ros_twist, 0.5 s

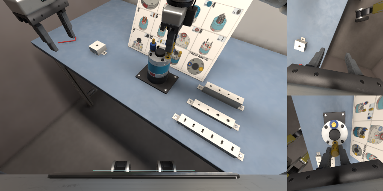R 467 -86 180, 0 0 -100, 90 -43 0, 22. L 450 239 212, 0 0 -100, -90 44 0, 59. Base. Head 0 57. Camera 110 0 439, 54 0 -84, 0 -100 0

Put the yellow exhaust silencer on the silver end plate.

right_twist: {linear: {x: 0.000, y: 0.002, z: -0.013}, angular: {x: 0.00, y: 0.00, z: 0.00}}
right_gripper: {position: 0.014}
left_twist: {linear: {x: 0.000, y: 0.000, z: 0.000}, angular: {x: 0.00, y: 0.00, z: 0.00}}
left_gripper: {position: 0.059}
cmd_vel: {linear: {x: 0.000, y: 0.000}, angular: {z: 0.000}}
head: {pan: 0.00, tilt: 0.00}
